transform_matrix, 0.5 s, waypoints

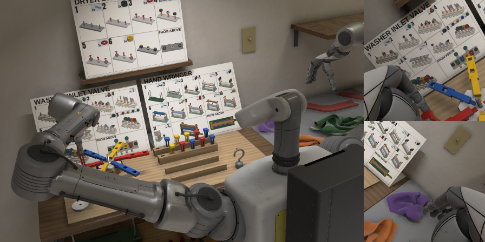R 460 -513 251, 0 0 -100, 100 0 0, 104, tips 9 -10 133, 25 112 135, 7 113 135, -11 113 131. L 642 388 176, 1 -4 -100, -99 12 -1, 4, tips 16 -36 134, 17 -63 135, 7 -49 68, -11 -46 60. Base. Camera -627 596 826, 82 -39 -42, -46 -89 -8
right matrix: 0.000 1.000 -0.002 0.460 1.000 0.000 0.000 -0.513 0.000 -0.002 -1.000 0.251; gripper: 0.104; thumb: 0.009 -0.010 0.133; index: 0.025 0.112 0.135; middle: 0.007 0.113 0.135; ring: -0.011 0.113 0.131
left matrix: -0.121 -0.993 0.009 0.642 -0.992 0.120 -0.040 0.388 0.039 -0.013 -0.999 0.176; gripper: 0.004; thumb: 0.016 -0.036 0.134; index: 0.017 -0.063 0.135; middle: 0.007 -0.049 0.068; ring: -0.011 -0.046 0.060
base: 0.000 0.000 0.000

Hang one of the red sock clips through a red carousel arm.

right matrix: 0.000 1.000 -0.003 0.460 1.000 0.000 0.001 -0.513 0.001 -0.003 -1.000 0.250
left matrix: -0.121 -0.993 0.009 0.644 -0.992 0.120 -0.041 0.387 0.040 -0.014 -0.999 0.170; gripper: 0.000; thumb: 0.020 -0.066 0.122; index: 0.022 -0.033 0.120
